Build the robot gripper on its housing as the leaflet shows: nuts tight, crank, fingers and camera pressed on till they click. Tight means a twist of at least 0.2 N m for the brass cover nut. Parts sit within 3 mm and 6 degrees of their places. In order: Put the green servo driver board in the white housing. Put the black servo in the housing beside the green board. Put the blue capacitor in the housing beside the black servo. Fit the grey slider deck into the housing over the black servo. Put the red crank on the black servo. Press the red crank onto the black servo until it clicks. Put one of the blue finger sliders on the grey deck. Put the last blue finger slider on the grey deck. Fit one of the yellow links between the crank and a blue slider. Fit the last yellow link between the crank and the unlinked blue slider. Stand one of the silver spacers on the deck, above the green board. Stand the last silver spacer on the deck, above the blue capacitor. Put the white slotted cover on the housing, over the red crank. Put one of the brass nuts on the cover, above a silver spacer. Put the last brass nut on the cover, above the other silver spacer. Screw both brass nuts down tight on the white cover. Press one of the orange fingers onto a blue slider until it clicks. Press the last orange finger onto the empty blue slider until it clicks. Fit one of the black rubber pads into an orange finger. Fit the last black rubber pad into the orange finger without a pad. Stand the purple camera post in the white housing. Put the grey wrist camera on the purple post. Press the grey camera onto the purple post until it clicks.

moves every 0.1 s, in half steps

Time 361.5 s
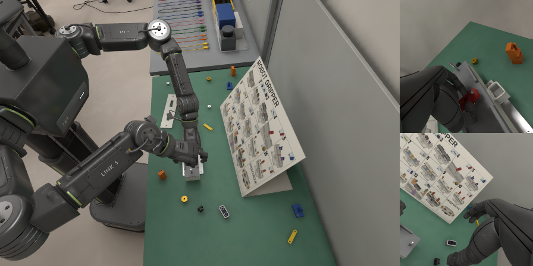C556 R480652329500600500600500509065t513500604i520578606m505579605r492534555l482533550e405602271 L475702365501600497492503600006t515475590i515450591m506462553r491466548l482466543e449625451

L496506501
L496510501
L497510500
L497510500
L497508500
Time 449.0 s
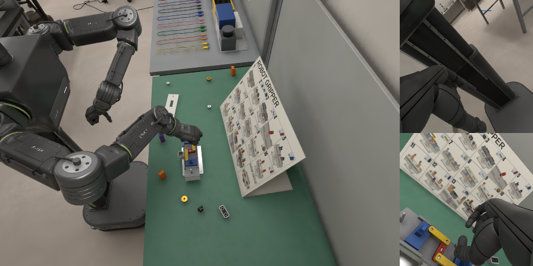C556 R477683366502600500600498509009t515524591i515554591m505537562r492534556l482533550e423613300 L380685397496600499599504509041t513498605i513426606m505463562r491467556l482467550e419617462

R447446431500500503500 L568494610501460499500t500491499i500507499
R436448417 L580496627501444499500t500490500i500510500e402480664
R430458411e433478408 L583498635501430499500t500489500i500511500e378480666
R430470411e429484413 L584502637501420499500t500490500i500505500e366484649
R439482422e436490428 L583504635503414497500t500496500i500503500
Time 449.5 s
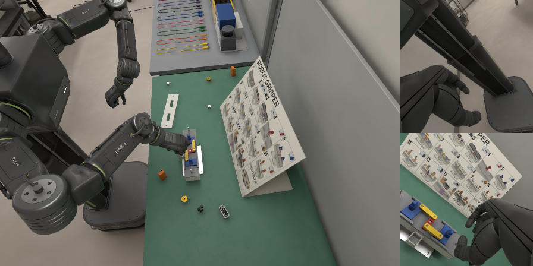C556 R466675350501600500600499509009t515524591i515554591m505537562r492534556l482533550e413609284 L396685420497600498588504547021t513484605i513438606m505463562r491467556l482467550e401614491

R452494441 L581506631503410497500t500498499i500506499r500500499
R467500459 L578508626503408497500t499500500i499503500
R480502477 L577510624504408499500t500499500i500502500
L577514621504408499500t500494499i500505499m500500499
L575516620504408499500t500499500i500501500m500500501
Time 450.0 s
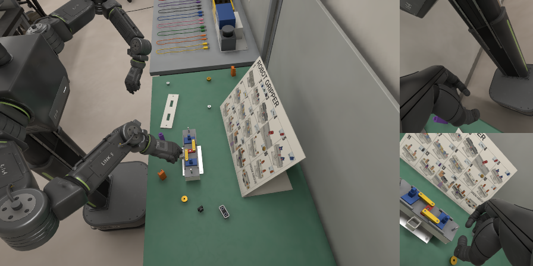C556 R461675344500600500600500509009t515524591i515554591m505537562r492534556l482533550e405609276 L411687443499600498548503588014t513480604i513444605m505464561r491467555l482467550e377615508

L575518620504406499500t500499500i500499500m500500501r500500501
L576522623504406499500
L580528627503408500500
L581534631503410500500
L584546634503414500500e490506504
